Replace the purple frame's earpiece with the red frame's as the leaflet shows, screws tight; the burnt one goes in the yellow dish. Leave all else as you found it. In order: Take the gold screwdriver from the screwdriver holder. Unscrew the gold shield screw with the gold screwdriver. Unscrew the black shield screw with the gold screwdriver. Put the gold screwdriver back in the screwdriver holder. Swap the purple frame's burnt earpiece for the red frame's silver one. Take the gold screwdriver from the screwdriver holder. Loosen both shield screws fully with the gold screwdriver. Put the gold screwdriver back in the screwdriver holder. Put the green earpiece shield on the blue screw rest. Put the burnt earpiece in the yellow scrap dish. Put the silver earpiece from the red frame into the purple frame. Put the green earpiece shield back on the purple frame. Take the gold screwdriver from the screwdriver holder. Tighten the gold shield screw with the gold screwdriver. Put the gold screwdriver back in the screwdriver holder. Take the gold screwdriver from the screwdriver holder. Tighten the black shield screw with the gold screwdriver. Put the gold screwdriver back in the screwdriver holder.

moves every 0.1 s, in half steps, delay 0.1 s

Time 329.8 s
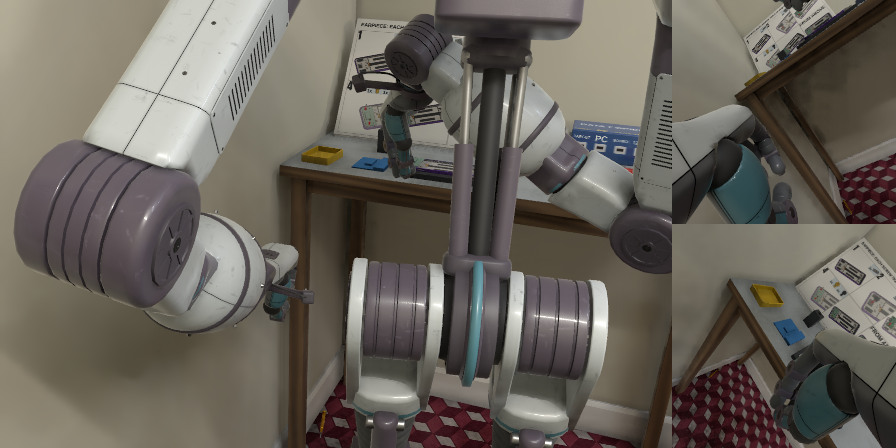C523 R533600555516599500489502599000t522551651i533564654m508563653e621600492 L481655527508589545486546412003t524459633i527425635m509446593e455562383

R502540501e494554505 L499540502e508534506
R500540500e494552505 L500540503e508536506
R500536500e493550507 L500538503e507534505
R500538500e493550503 L500540503e505536503
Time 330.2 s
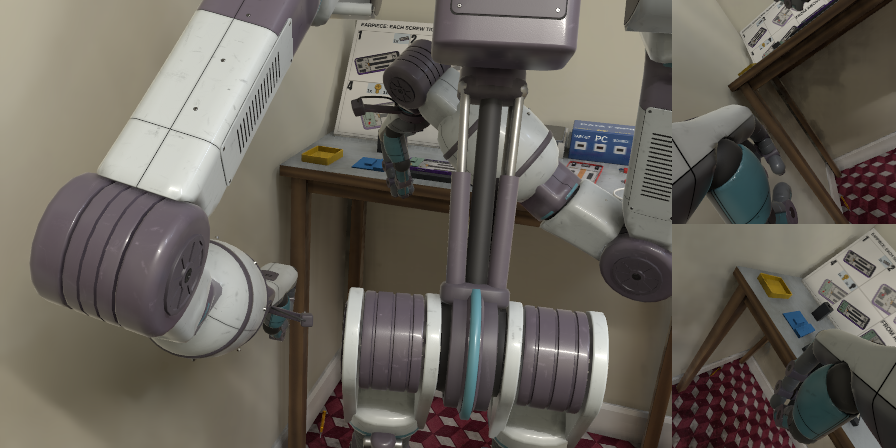C523 R533609556516599500489502599000t522551651i533564654m508563653e620612493 L481664527508589545486546412003t524459633i527425635m509446593e456569385

R500538503e495548504 L500538503e505536503
R500538503e495546504 L502538501e503534502
R499536502e495546504 L502536501e503534502
R499534502e495544504 L500536503503500500500e503534502
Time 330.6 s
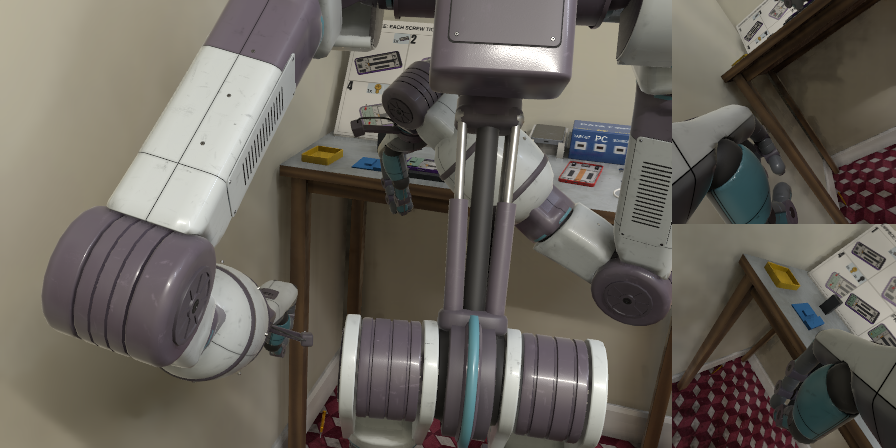C523 R533618556516599500489502599000t522551651i533564654m508563653e619622494 L481672528508589545486546412003t524459633i527425635m509446593e457577385

R500536500e496544502 L499536502e503534502
R502538501501500498500e497544500 L499540502e502536504
R502540501e500544500 L500542503e504538505
R499538502e500542500 L500540503e502536504
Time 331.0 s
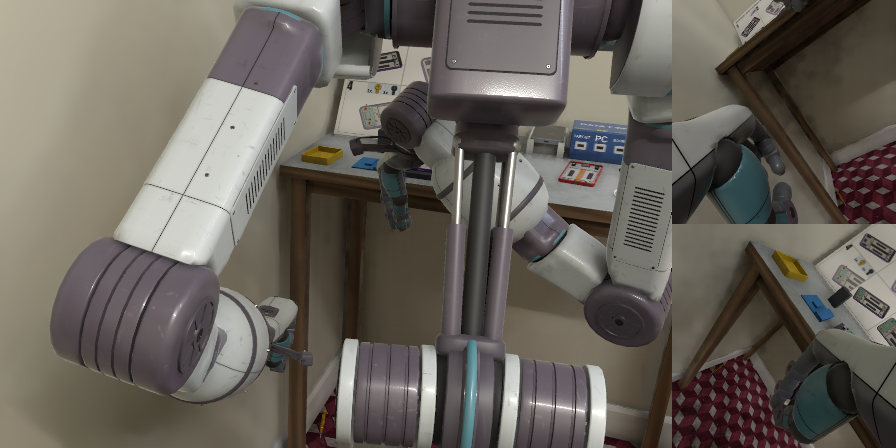C523 R533626556517599500489501599000t522551651i533564654m508563653e618632494 L481680528508588546486547413003t524459633i527425635m509446593e458584386

R500536500e500540500 L500536500e502532501
R500536500e500540500 L500536500e502534501
R502538501502500501500e500540500 L499538502e503536502
R500540503e500542500 L500540503e502538504
